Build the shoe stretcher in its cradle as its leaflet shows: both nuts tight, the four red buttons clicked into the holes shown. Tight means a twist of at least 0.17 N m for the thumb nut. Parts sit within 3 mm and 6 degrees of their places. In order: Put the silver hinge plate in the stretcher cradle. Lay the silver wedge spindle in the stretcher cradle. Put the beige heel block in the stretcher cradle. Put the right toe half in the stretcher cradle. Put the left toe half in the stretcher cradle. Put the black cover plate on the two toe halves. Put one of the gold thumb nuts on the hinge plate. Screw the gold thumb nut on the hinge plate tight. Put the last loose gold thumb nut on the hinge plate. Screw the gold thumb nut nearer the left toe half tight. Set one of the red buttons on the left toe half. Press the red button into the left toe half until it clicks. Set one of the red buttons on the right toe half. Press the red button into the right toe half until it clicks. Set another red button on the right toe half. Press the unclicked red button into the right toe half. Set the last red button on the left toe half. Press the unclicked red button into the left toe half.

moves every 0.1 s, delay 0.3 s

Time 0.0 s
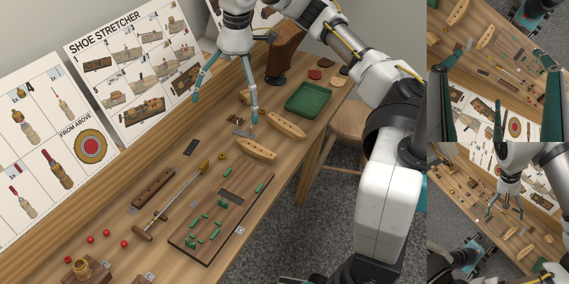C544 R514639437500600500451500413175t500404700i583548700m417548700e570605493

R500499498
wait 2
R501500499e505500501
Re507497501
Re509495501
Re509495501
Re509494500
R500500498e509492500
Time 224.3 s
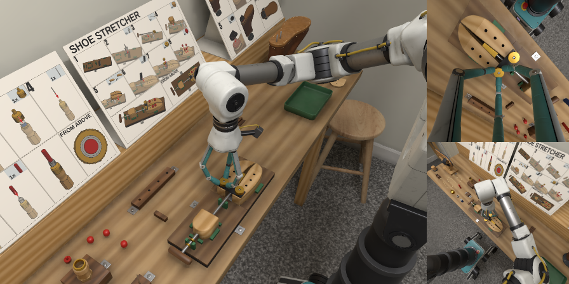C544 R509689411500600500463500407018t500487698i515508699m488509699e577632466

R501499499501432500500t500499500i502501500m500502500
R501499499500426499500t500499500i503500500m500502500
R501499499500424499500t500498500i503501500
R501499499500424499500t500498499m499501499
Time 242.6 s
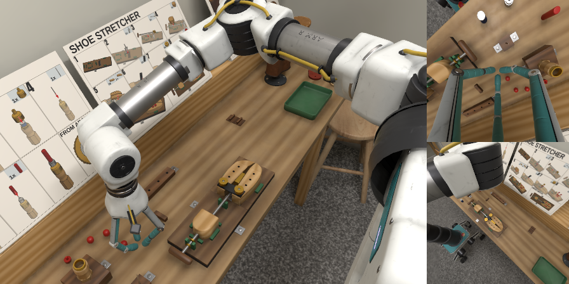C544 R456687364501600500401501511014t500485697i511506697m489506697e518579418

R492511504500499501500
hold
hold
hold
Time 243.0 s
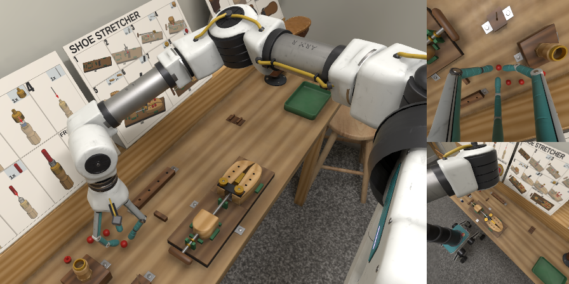C544 R446693371501600500400501506027t500480699i517510699m483510699e514584414

hold
R502505498
R502511498
R502515497
R501515498
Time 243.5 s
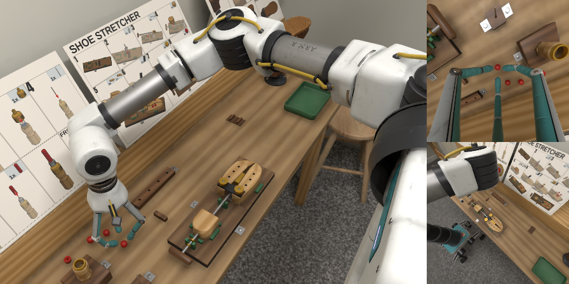C544 R445694371500600500400500506027t500480699i517510699m483510699e514585414

R501513498
R501511498
R501508498
hold
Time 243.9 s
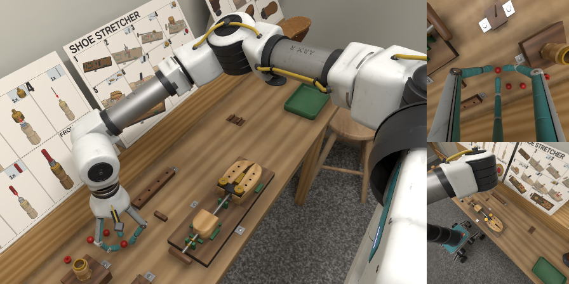C544 R446698371500600500400500506027t500480699i517510699m483510699e514587413

hold
R501499499
hold
hold
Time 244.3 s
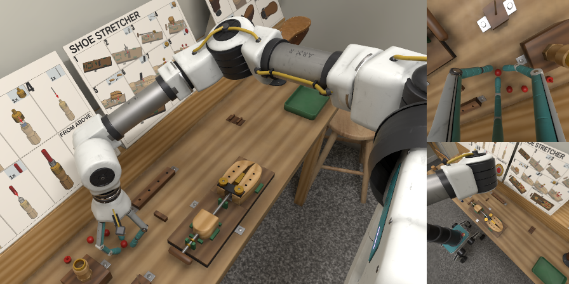C544 R446701370500600500400500506027t500480699i517510699m483510699e514589413

Rt500504500i496498500m504498500
hold
Ri496498500m504498500
Rt500504500i496498500m504497500
Ri496498500
Rt500504500i496498500m504498500
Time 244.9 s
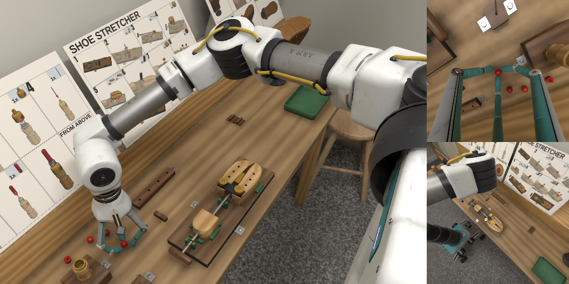C544 R446701370500600500400500506020t500483699i514508699m486508699e514589413

Rt500499500i499499499m501499499
Rt500505498i492496497m508496497
Rt500510496i486492494m514492494
Rt500514495i483490493m517491493
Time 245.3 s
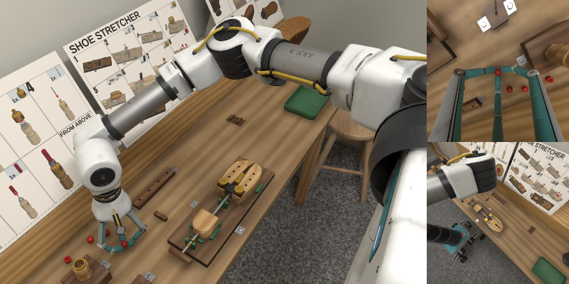C544 R446701370500600500400500506015t500486699i512507700m488507700e514589413

Rt500512496m517491493
Ri483490493
hold
hold
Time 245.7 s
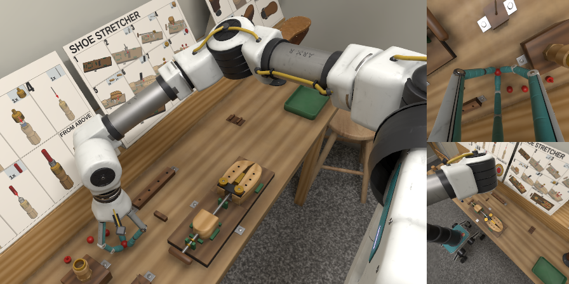C544 R446701370500600500400500506012t500488698i511506699m489506699e514589413

R505491502500501500500e504493505
R512484506500503500500e511487512
R527479518500508500500e525481524
R542479529500513500500
R554480538500516500500
R560481541500518500500
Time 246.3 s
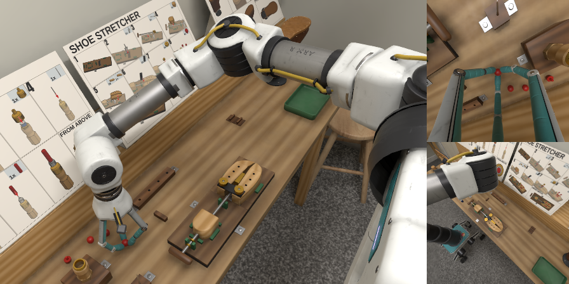C544 R447700371500600500400500507012t500488698i511506699m489506699e515587414

R562481541500518499500
R561480541500519499500
R560480540500518499500
R560479540501518499500e571484522
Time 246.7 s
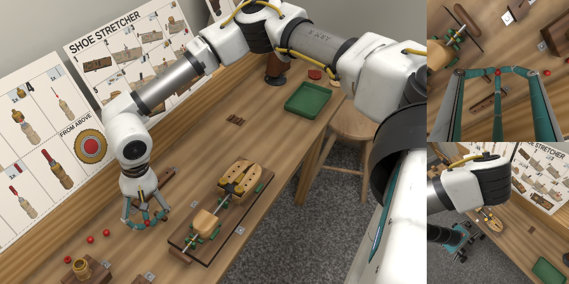C544 R463693383499600500403499523012t500488698i511506699m489506699e530581426

R560479540500518499500
R560479540500519499500
R560479540500519499500
R559481539500519499500
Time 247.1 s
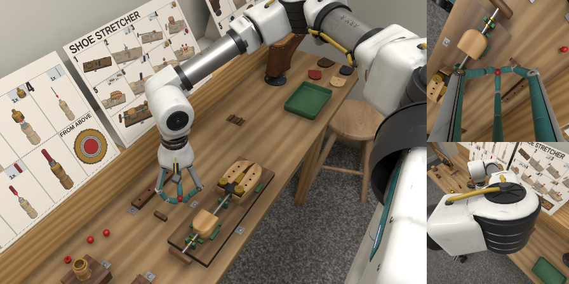C544 R483687397499600500410499543012t500488698i511506699m489506699e553576436

R553490535501519500500
R545502530501518499500
R529514519500513499500
R515520509500508499500
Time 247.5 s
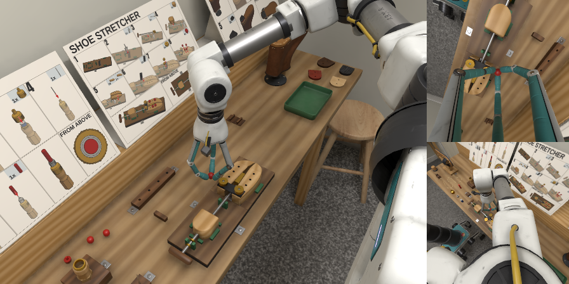C544 R502680411500600500421500562012t500488698i511506699m489506699e580573440

R505516502
R501508499
hold
Ri482491492
